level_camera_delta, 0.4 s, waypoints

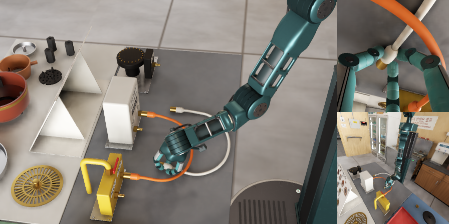R -44 1250 1035, -29 95 11, -36 0 -93, 18, tips 0 -24 156, 13 7 154, -12 7 153. Base. Camera 2070, -2 69 72, 100 3 0

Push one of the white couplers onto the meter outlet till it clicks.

R500501500500500500485t500526490i489494493m506497499 B500500500
